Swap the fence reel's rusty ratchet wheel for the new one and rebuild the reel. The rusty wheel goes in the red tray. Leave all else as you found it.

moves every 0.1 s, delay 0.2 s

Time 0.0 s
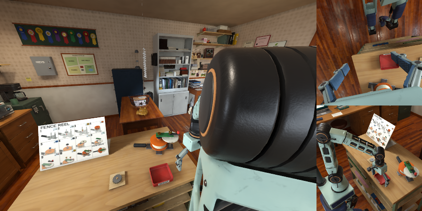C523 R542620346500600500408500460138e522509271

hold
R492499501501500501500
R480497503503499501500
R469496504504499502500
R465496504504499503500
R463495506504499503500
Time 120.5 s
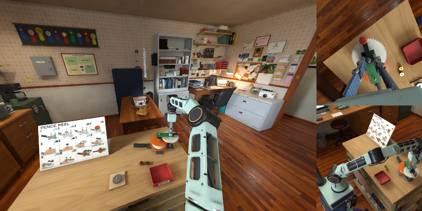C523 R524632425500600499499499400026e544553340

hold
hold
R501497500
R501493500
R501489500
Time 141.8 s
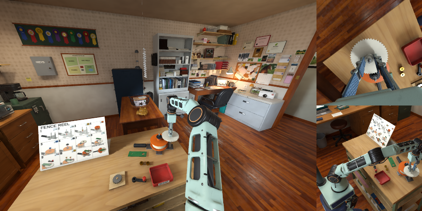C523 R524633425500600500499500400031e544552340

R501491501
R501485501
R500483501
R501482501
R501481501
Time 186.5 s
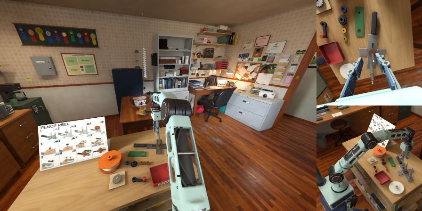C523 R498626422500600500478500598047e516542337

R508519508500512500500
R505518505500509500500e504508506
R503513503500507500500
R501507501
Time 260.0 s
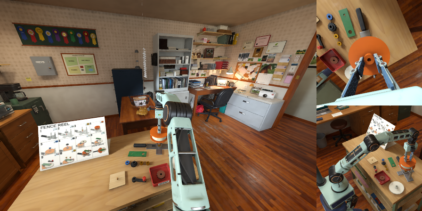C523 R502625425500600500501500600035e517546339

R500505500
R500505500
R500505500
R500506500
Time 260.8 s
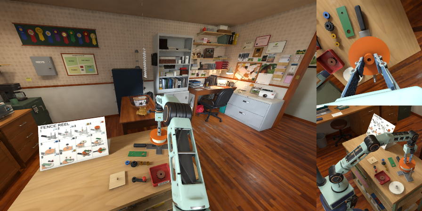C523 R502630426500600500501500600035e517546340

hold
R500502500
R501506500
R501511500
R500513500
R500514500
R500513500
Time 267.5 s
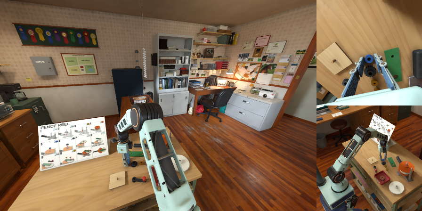C523 R444665386500600500501500600030e490543331

hold
hold
hold
hold
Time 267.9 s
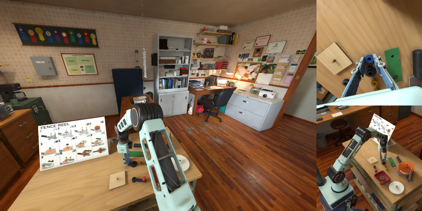C523 R444665386500600500501500600028e490543331

R500490500
R500477500
R502464502
R507456506
R516454512
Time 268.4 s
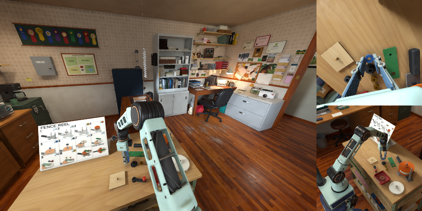C523 R444656386500600500501500600029e491539328

R524458517
R529467520e519494500
R532473522e519497503
R535480523
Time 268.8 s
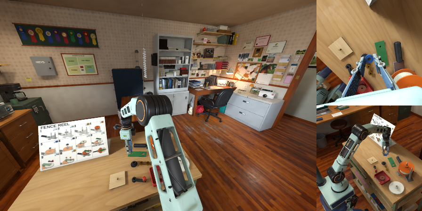C523 R452639392500600500501500600029e496534325

R536484524
R539488526
R541489527
R543490527
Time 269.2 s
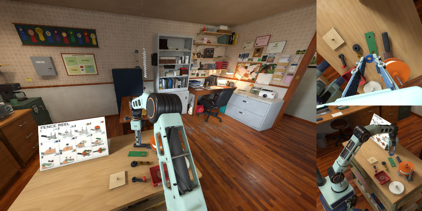C523 R467630402500600500501500600028e504533327

R544491527
R541494528
R539497528
R533501524
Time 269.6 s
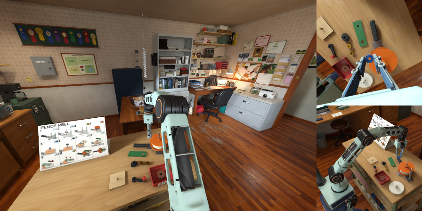C523 R486626414500600500501500600029e510536331

R527504519e513514512
R519506513
R513507509
R507505505
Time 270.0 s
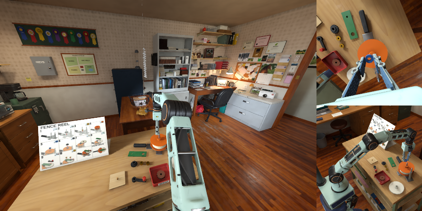C523 R499627423500600499501501600028e516544338

hold
hold
hold
hold
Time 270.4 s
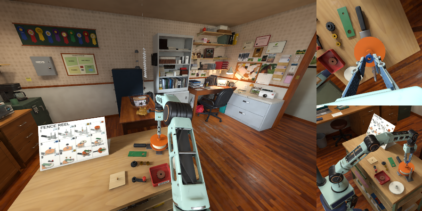C523 R502629425500600500501500600028e518546340

R500501501
R500502501
R500504501
R500505501
R500507501
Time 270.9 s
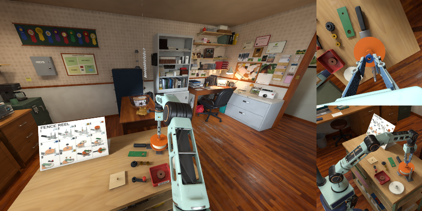C523 R502629425500600500501500600028e518546340

R500507501
R500505500
R500503500
hold
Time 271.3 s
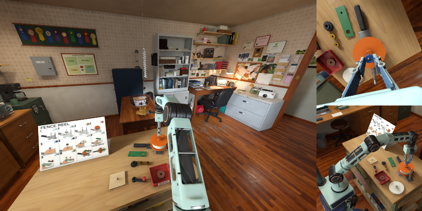C523 R502632426500600500501500600028e517547341

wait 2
R501501499
R501503499
R501503499
R500503500
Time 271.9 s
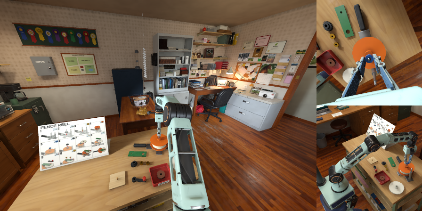C523 R502633426500600500501500600028e518547341

R500502500
R500503500
hold
hold
hold
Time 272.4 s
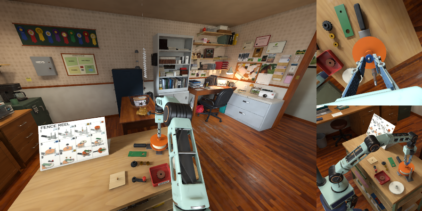C523 R502633426500600500501500600028e518547341

hold
R499503499
hold
R500503499
hold
R501503500
hold
R501503501
R500503501
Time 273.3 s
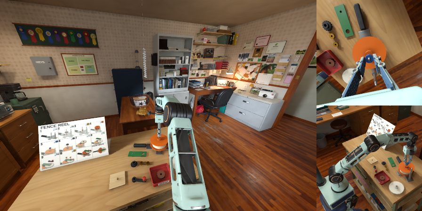C523 R502633426500600500501500600028e518547341

hold
R499503501
R499503500
hold
R498503500
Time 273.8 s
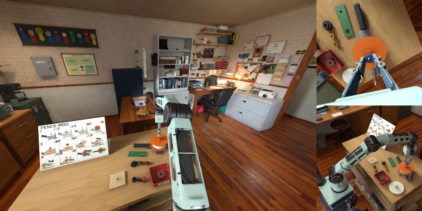C523 R502633426500600500501500600028e518547341

hold
R499503499
hold
R501499499
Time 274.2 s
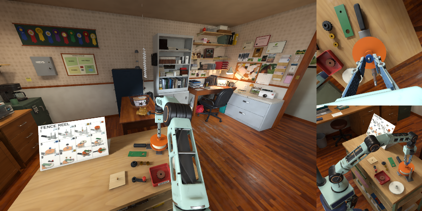C523 R502633426500600500501500600028e517547341

hold
R501500500
hold
R500501500
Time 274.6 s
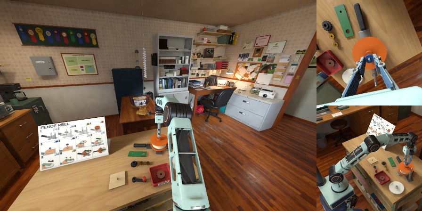C523 R502634425500600500501500600028e518547340

hold
hold
hold
R500502500
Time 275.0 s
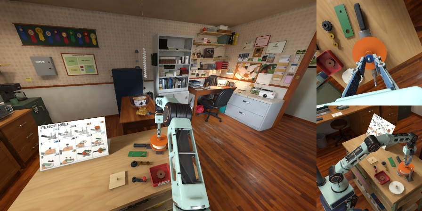C523 R502634425500600500501500600028e518547341

R500503501
R500506501
R500507500
R500508500
R500507500
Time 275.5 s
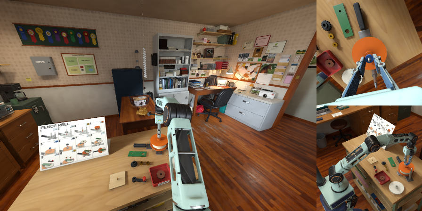C523 R502636426500600500501500600028e517548341

R500507500
R500507500
R500506501
R500505501
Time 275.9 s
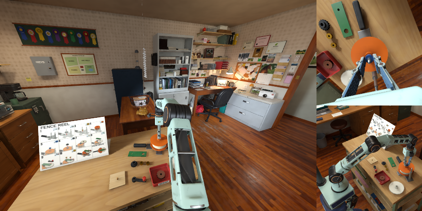C523 R502639425500600500501500600028e517549342

R500504500
R500504500
hold
hold
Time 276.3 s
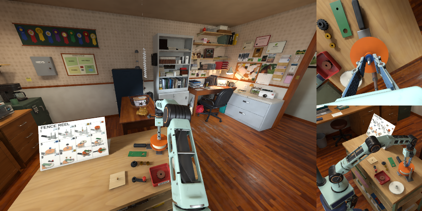C523 R502641426500600500501500600028e517549342

hold
R500503500
R500502500500500500518
R500501500
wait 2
R500500500
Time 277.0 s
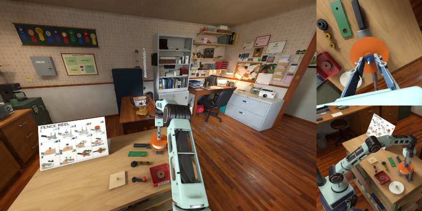C523 R502641426500600500501500600041e517549342

hold
hold
R500488499
R499476498
R493468494
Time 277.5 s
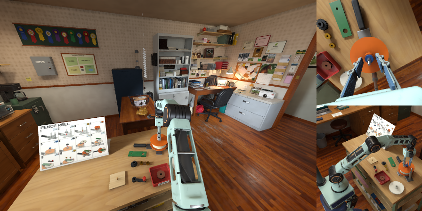C523 R502640425500600500501500600047e517549342

R485470488
R474481478
R465493469499500500503
R461502463e490478478
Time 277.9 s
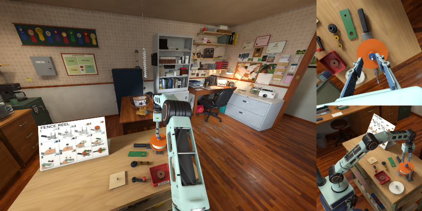C523 R497628422500600500501500600047e516543338

R462506462500500500497e491479479
R464510461e490482479
R465511462500500500494
R466513464
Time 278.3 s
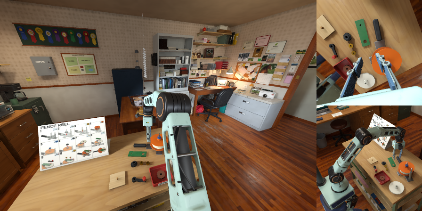C523 R481629406500600500501500600045e511534328

R467515468
R468521472
R470527475
R475536480
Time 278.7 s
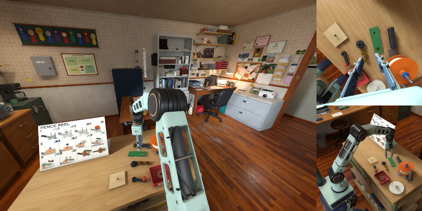C523 R466635391500600501501499600043e506528321

R482542485
R490541492e492514515
R496534497
R500526499
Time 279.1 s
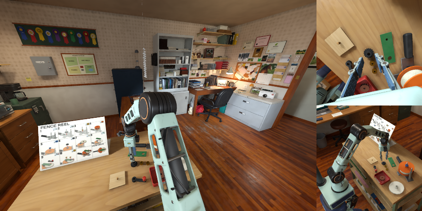C523 R457652383501600500501500600043e499531323

R500519499
R500509501
hold
hold
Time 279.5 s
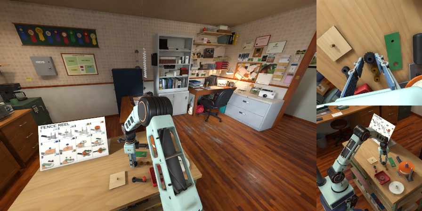C523 R456662383500600500501500600043e497536327

hold
R501500501500500500503
R501500502500500500496
hold
hold
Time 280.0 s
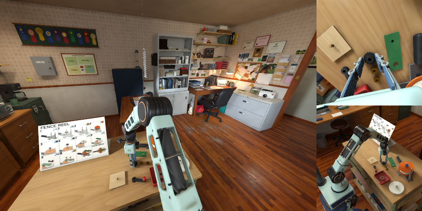C523 R456662383500600500501500600043e497537328

hold
R500500500500500500475
hold
hold
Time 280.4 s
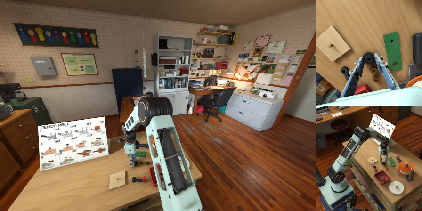C523 R457662383500600500501500600039e497537328

hold
hold
hold
hold
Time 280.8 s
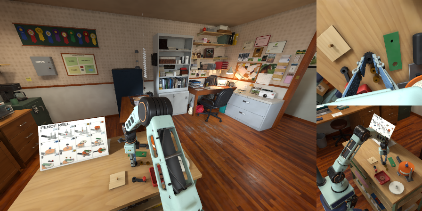C523 R457662383500600500501500600025e497537328

hold
R501490500
R502479500
R503467502
R506459505
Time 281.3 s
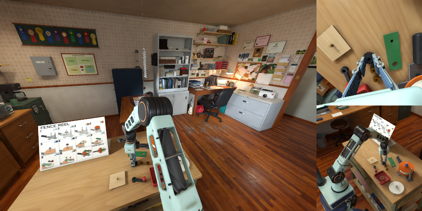C523 R457661383500600500501500600025e497536327

R511456511499500500500
R516458516
R521464520
R524471522
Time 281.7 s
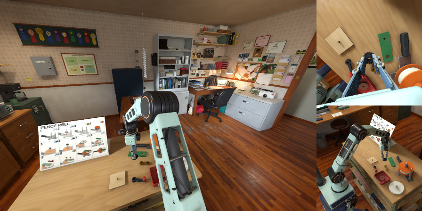C523 R459644386500600501501499600025e501530322

R526478523e514502506
R528484525
R530487528
R531488529
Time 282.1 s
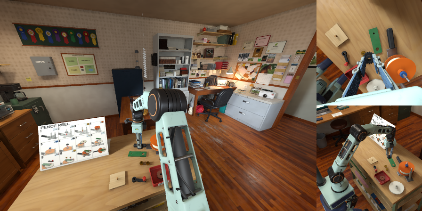C523 R469631395500600500501500600025e507529322

R532490530
R534491532
R534494532
R532497530
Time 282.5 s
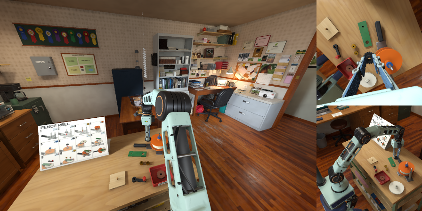C523 R483625408500600500501500600025e511533328

R527502526
R521506521
R516506515
R511505510
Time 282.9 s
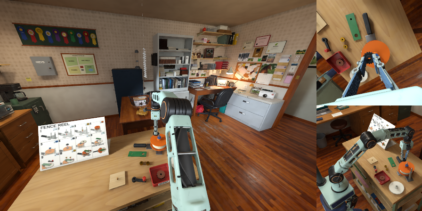C523 R496624420500600499501501600025e515541336

R506503506
hold
hold
hold
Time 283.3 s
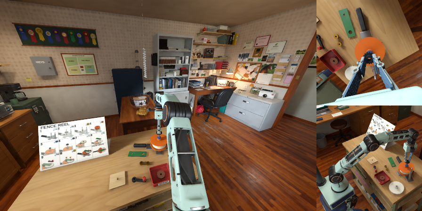C523 R501626425500600499501501600025e517546340

R500502501
R501503501
R502503501
R501503500
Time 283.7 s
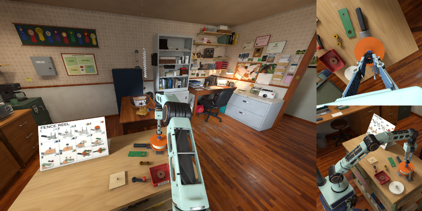C523 R502626426500600500501500600025e517546340

R500505500
R500506500
R500506500
R500505500
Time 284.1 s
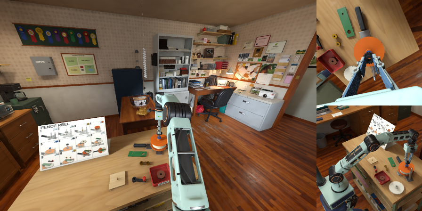C523 R502628426500600500501500600025e517546340

R500504500
R501503500
hold
R500500500
